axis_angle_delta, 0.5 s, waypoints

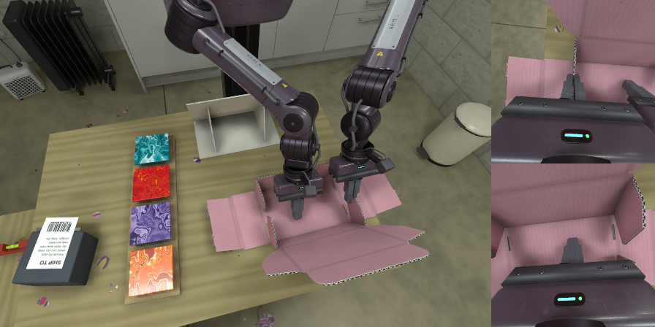R 702 -14 18, 47 0 -88, -1 -100 0, 0. L 701 124 57, 49 1 -87, 1 -100 0, 2. Base. Camera 889 -204 668, -49 12 -86, 22 97 1

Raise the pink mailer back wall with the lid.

right position: 0.0 -0.3 -1.2; rotation: -0.18 0.98 0.01 0.8
left position: -2.5 0.3 -3.3; rotation: 0.03 0.96 0.27 3.5; gripper: 0.0
base: 0.0 0.0 -0.1
